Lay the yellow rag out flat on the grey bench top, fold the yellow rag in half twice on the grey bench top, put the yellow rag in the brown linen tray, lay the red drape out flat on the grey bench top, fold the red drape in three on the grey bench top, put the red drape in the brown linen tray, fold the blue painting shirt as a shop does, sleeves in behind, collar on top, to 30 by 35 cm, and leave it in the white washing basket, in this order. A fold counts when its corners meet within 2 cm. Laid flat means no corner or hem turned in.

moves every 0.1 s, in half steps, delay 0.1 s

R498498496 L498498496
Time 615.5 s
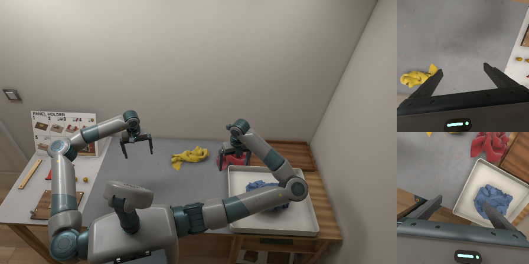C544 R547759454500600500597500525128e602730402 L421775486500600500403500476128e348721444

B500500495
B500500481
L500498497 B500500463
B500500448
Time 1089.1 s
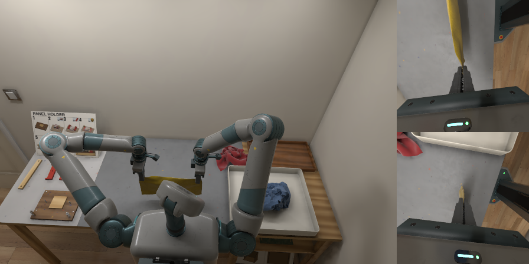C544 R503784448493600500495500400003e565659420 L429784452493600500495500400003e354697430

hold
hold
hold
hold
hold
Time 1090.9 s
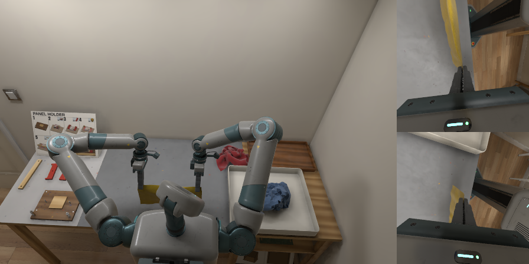C544 R502789436494590456497456410003e573684441 L428789439495590457497457410003e357708438

R503532484456498501500 L503534484458500502500
R504538501463498502500e504608555 L503542503466500502500
R504544522475500501500e504606549 L503546524475500501500
R505546542483500501500 L505546545483500501500
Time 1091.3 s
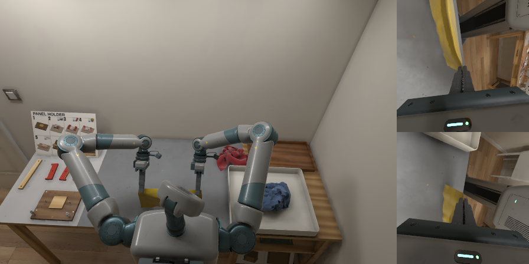C544 R503795435494577437498437423003e574701449 L429795438494578437497437422003e362716445

R504548555489500501500 L506542556489500501500
R504546561 L503540565
R504542563497500500500 L500540568497500500500
R503540568499500499500 L502538569499500501500e543530533
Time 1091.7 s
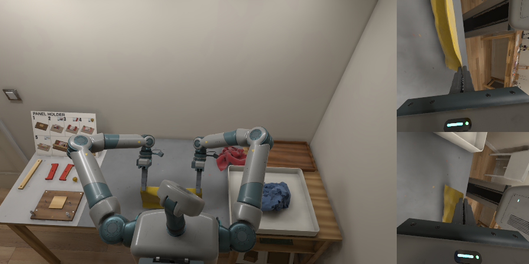C544 R503802444494573432498431427003e572712454 L429802448494573432498432427003e368722451

R503540571 L505536566499500501500
R505538572500500500500e474566522 L506536568
R508536572 L506538570
R506536570 L503540571
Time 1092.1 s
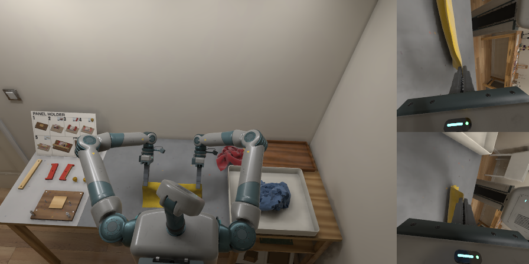C544 R504808454494572431498431428003e569718457 L430808458494572431498431428003e373726455

R503536568500500500500 L502538572e554536530
R503538565 L502540569
R503540565 L502538569
R503542565 L502538569
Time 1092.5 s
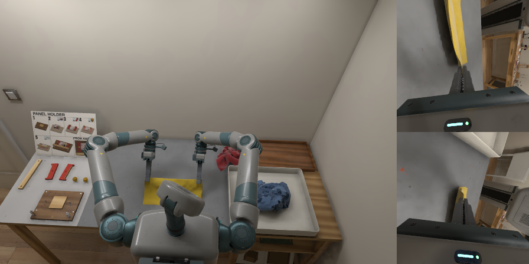C544 R504815467493572431498430428003e563730460 L430815471494572431498431428003e383733460

R502542566 L503538571
R502542566 L502542569
R503542568 L502544569
R502546569 L503548565
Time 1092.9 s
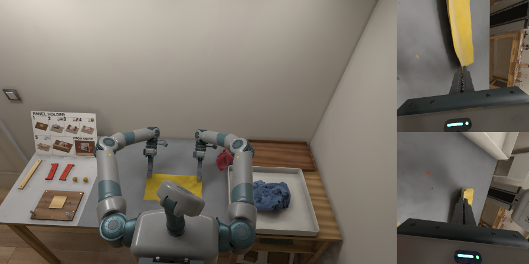C544 R505822479493572430498430428003e554740462 L431822483494572431498431428003e392741464

R500548565 L506548559
R501542550 L505538545
R501532531 L503526530
R501516514 L502514513
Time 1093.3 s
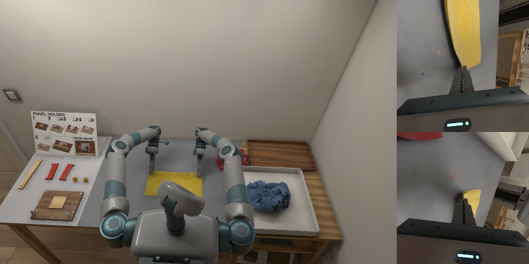C544 R505830490493572430498430428003e541753462 L431830493494572431498431428003e403749467

L502506504
hold
hold
L501498499
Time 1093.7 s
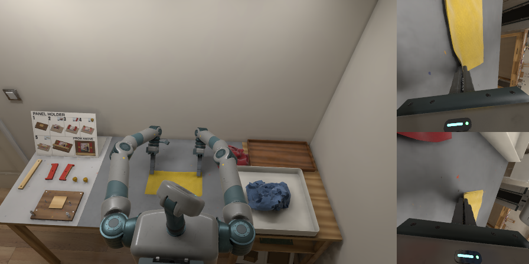C544 R505831491494572431498430428003e538755462 L431831494494572431498431428003e405750467

hold
R501498496501500501521 L501496496500500500521
R503496494
R503496494 L498496496
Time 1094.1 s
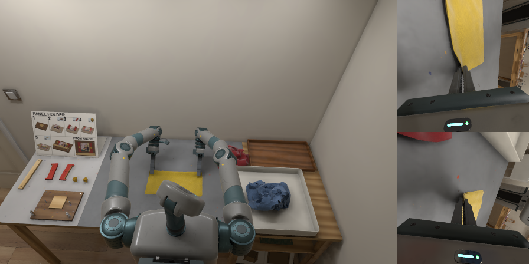C544 R505830490494571430498430429021e539754462 L431830494493572431498431428022e405750467

R503500497 L497496500
R503498494 L496494499
R503496494 L494494497
R503496494 L497494494500500500500
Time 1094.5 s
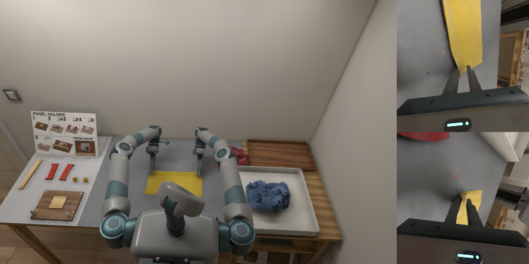C544 R505830490493571430498430428023e541753462 L431830494494572431498431428024e404750467

R503496494
hold
hold
hold
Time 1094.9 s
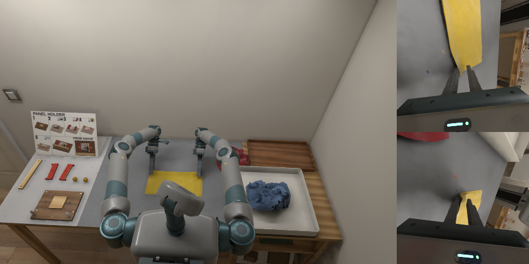C544 R505830490493572431498431428024e542752462 L430829494494572431498431428024e403749467

hold
hold
R503496494
hold
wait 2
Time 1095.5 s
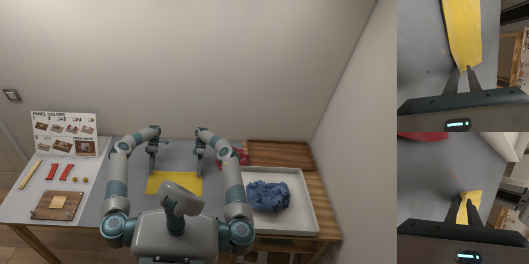C544 R505829490493572431498431428024e542752462 L430829494494572431498431428024e403749467

R503498503504498498500 L500498506504498498500e516498503
R504498514510498495500 L504498517508498497500
R504498531520498493500 L504494534518498495500
R505500542529498492500 L506494546529498494500
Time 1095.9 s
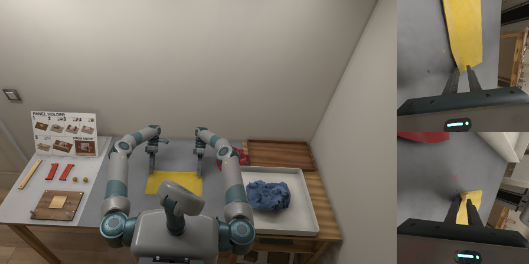C544 R505829491495574433498433426024e541750462 L431829495495574433498432426024e404748467

R505496548536498493500 L504490552537498495500
R504492547542500495500 L504486549544498496500
R502480540545500498500e558428499 L505480539545500498500
R501468531544500499500 L504470531545500498500
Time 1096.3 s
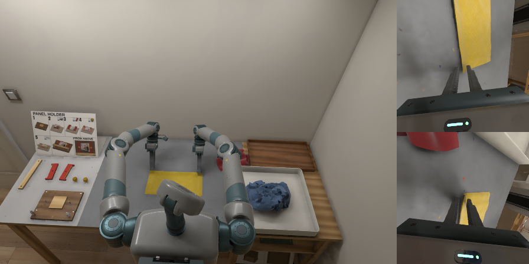C544 R506829499499586449496449414024e547740463 L431828504497586449497448414024e396739465

R501456520540500501500 L507458520540500498500
R499448513533500500500 L506450511532500497500
R500454506524500500500 L503456506524500497500
R499466501516500501500 L501466501
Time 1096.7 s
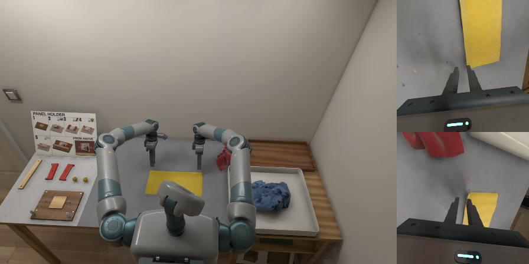C544 R506823503500595468496468405024e556727461 L432822507498595468496468405024e387729461

R500480500 L500480500
R501490499 L500488500503500500500
L501494499
hold
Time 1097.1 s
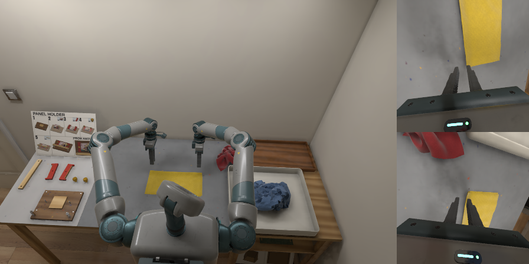C544 R505820503499596473496473404024e557724460 L432819508499596472496472404024e385727460

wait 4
R501500499
hold
hold
R501498499
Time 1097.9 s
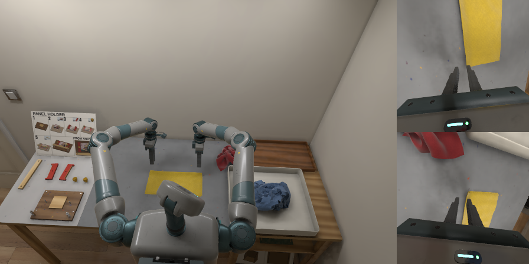C544 R506820503499596473496473404024e557724460 L432819508499596473496473404024e385727460

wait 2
R502494491501496501540 L504496498501494501540
R502488483506490503540 L508494497503486503540
R501480472512482505540 L515490495506476505540
R500474462513474506536 L521488492509466508533
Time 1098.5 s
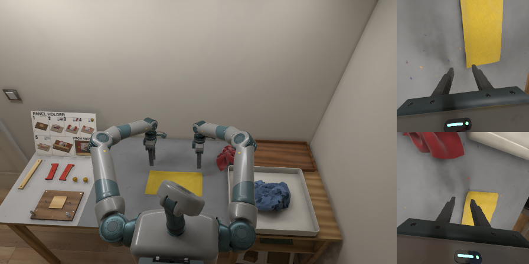C544 R506819503499596474498474404062e558723460 L432819508499596473499473404065e385726460

R501472455516468506500 L527486492509460511500
R501476452516466506500 L529488492509458511500e514476502
R501480452515464508500 L532492489509458508500
R499484453513464506500 L532492489509458508500
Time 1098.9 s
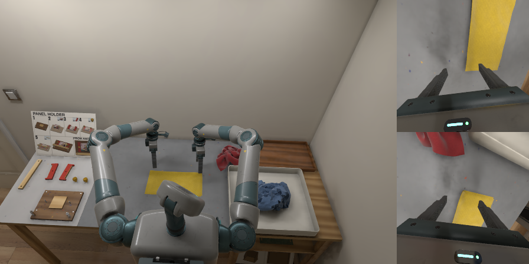C544 R506816496500598482514482403098e565715457 L436817507499597477520478404098e385723460

R499486453510462507500 L532496489509456508500
R496490453510462504500 L533496490509456508500
R494492454509460505500 L535496491507456507500
R489498452507460504500 L536496490507456507500
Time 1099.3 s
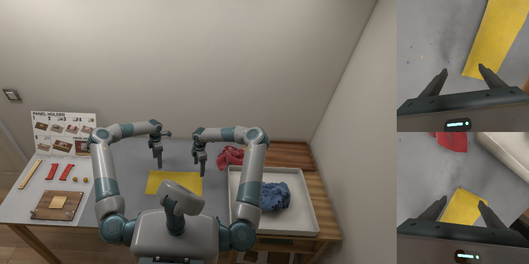C544 R505813489500599489535490407098e570710454 L441817505499598482543484411098e387719460

R486502453507460504500 L538498488507456507500
R481504453506460503500 L540500485507456507500
R475504453506460503500 L543500485507456504500e519502506
R469504453506458503500e482496502 L545500484507456504500
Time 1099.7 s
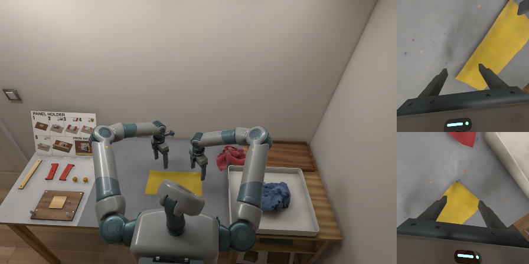C544 R503814482500600493555495417098e572708453 L447817504499599486565490424098e390716460

R465504452507458501500 L543504482507456504500
R461504451507456501500 L542504481506456505500
R459506450504456501500 L540508480506458505500
R457508453504456501500 L539510481506458503500
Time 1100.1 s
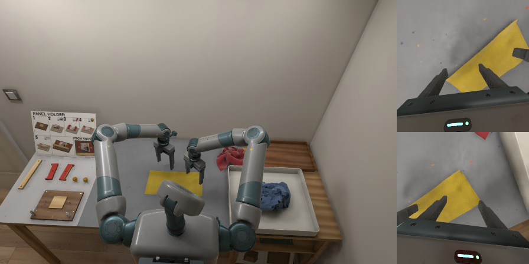C544 R497815475500600497573498432098e569707453 L454817501500599490582494442098e393714461

R454510458503456500500 L537514483506458503500
R450512463503456500500 L535514483506458503500e520508508
R448514469503456500500 L532514483506460503500e515518508
R442518472501456501500 L530514484504462501500
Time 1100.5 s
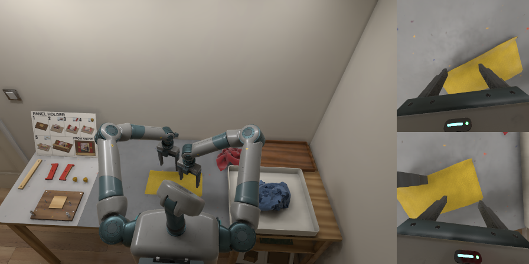C544 R489817467500600500589499455098e561708456 L461820498500600493594498466098e398713462

R432528476501456501500e436528517 L528520485504466501500
R424536482500456500500 L525526485504468501500
R417544487500460500500 L521532486504472501500
R417544490500464500500 L516532488501476501500
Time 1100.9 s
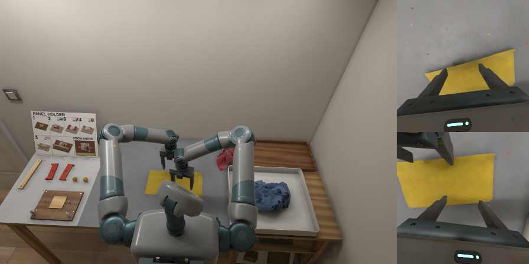C544 R480821464500600500597500476098e553711458 L465823496500600495599499483098e400714462

R432538492501472501500 L512526490501482501500
R450528492501480501500 L508518494501488501500
R473516494
hold
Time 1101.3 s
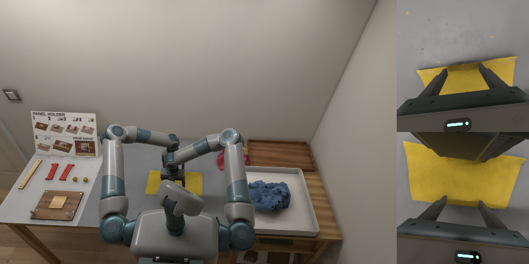C544 R468827463501600500600499493098e541718460 L467828495500600496600500495098e403716463

L503500497
hold
hold
hold
R500502497 L503500497e494516503
